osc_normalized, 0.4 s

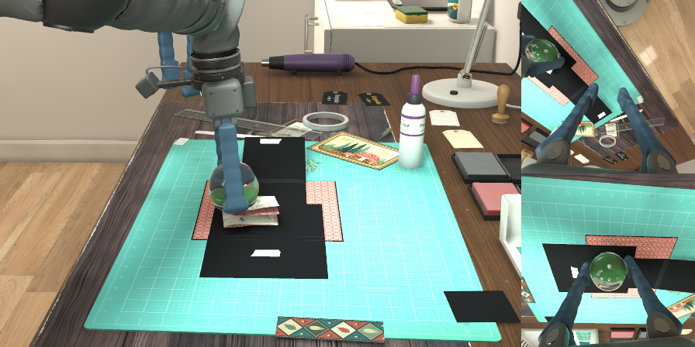R 549 91 56, 9 0 -100, -2 100 0, 66. L 493 266 160, 0 0 -100, -52 86 0, 40. Camera 463 -864 475, 12 92 -38, 99 -13 -1

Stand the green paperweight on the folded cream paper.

[-0.004, 0.043, -0.100, 0.000, 0.000, 0.000, 0.10, 0.000, 0.000, 0.000, 0.000, 0.000, 0.000, 0.35]
